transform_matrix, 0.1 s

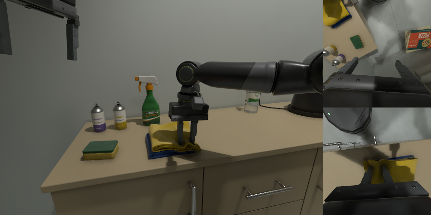R 498 -171 38, 4 4 -100, 72 69 6, 29. L 667 102 311, 10 12 -99, -21 97 9, 110. Camera 299 244 286, 55 -79 -29, -83 -56 -4
right matrix: -0.689 0.724 0.042 0.498 0.725 0.687 0.044 -0.171 0.003 0.061 -0.998 0.038; gripper: 0.029
left matrix: -0.972 -0.209 0.103 0.667 -0.197 0.974 0.116 0.102 -0.124 0.092 -0.988 0.311; gripper: 0.110

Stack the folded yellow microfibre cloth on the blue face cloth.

right matrix: -0.689 0.724 0.041 0.502 0.725 0.688 0.044 -0.167 0.004 0.060 -0.998 0.037; gripper: 0.026
left matrix: -0.973 -0.209 0.102 0.667 -0.197 0.974 0.116 0.103 -0.124 0.092 -0.988 0.311
